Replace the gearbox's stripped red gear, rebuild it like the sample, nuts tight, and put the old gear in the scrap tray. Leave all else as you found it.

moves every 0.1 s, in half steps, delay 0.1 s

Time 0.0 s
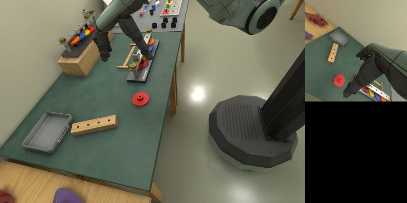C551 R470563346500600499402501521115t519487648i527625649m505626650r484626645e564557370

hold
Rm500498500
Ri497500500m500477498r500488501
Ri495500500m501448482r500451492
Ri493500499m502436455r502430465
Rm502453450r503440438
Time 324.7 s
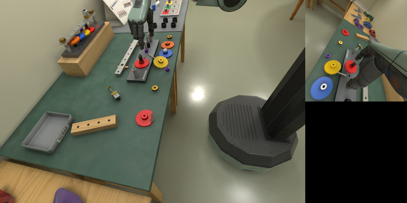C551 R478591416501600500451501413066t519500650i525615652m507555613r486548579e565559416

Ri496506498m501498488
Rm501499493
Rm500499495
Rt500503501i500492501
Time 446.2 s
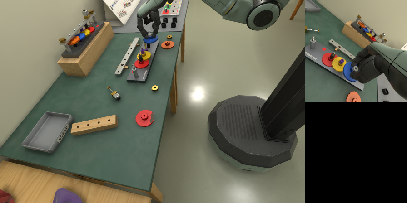C551 R482592426495600500403495522014t519539649i531572651m508571649r487552567e590574403

R471502505i498493498
R474502507
R480504506
R485506505
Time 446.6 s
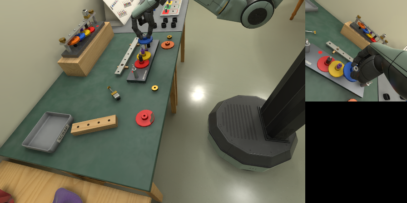C551 R475593427495600500403495522014t519539649i531572651m508571649r487552567e585572404

R494508501
R500508500
hold
hold
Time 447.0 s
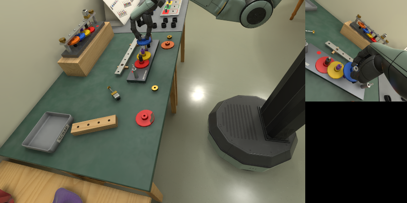C551 R474594428495600500403495522014t519539649i531572651m508571649r487552567e584572405

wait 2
R500500500
R500502500
R500504500
R502504501
hold
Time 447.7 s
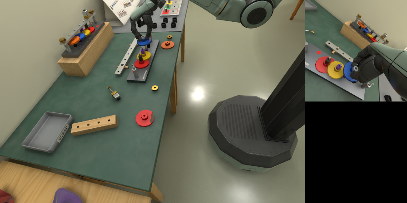C551 R474595428495600500403495522014t519539649i531572651m508571649r487552567e584572405

R500500500
hold
hold
hold
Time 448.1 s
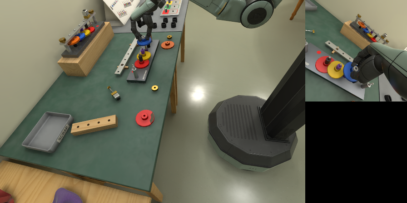C551 R474595428495600500403495522014t519539649i531572651m508571649r487552567e584572405

hold
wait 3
R498500499m501497499
R498500496
R501500496
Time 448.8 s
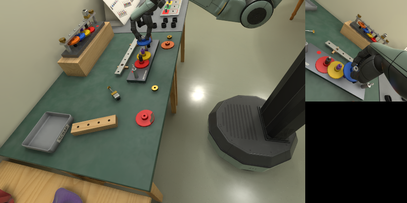C551 R474595427495600500403495522014t519539649i531572651m508572650r487552567e584572405

hold
R503500499
R504500501
hold
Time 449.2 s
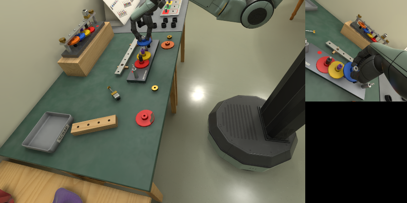C551 R474595427495600500403495522014t519539649i531572651m509572650r487552567e584572404

R503500502
R502500504
R499500504
R499502504
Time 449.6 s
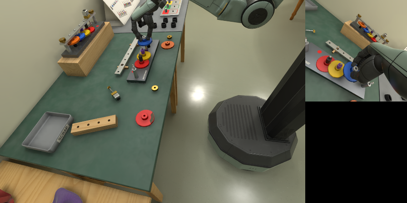C551 R475595428495600500403495522014t519539649i531572651m509572650r487552567e585572404

hold
R499500502
R496500502
R494500501
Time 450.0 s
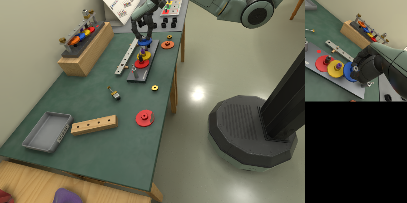C551 R475595428495600500403495522014t519539649i531572651m509572650r487552567e585572405

R496500499
R497502498
hold
R499500497
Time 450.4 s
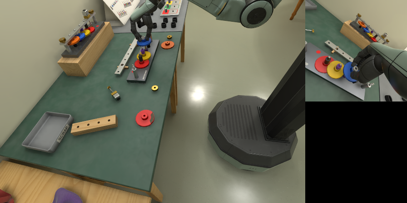C551 R474596428495600500403495522014t519539649i531572651m509572650r487552567e584572405

R501500496
R501500496
Rt502511497m499497499
R502502497
